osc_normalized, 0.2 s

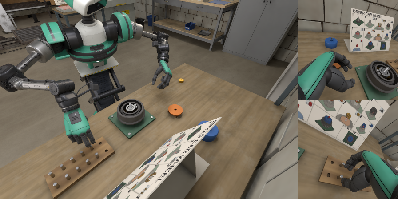R 621 -249 954, 0 0 -100, 100 -7 0, 28, tips 15 25 124, 24 68 125, 7 68 126, -10 40 66, -22 39 59. L 525 156 992, 13 -73 -67, -98 -17 0, 28, tips 15 -25 124, 24 -68 125, 6 -68 125, -10 -41 66, -22 -40 60. Base. Camera 1032 -234 1471, -61 41 -68, 56 83 0

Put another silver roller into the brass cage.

[0.016, -0.058, -0.159, 0.002, 0.000, -0.015, 0.41, 0.000, 0.000, 0.000, 0.000, 0.000, 0.000, 0.000, 0.000, 0.000, 0.000, 0.000, 0.000, 0.000, 0.000, 0.000, 0.000, 0.000, 0.000, 0.000, 0.000, 0.000, 0.41, 0.000, 0.000, 0.000, 0.000, 0.000, 0.000, 0.000, 0.000, 0.000, 0.000, 0.000, 0.000, 0.000, 0.000, 0.000, 0.000, 0.000, 0.000]
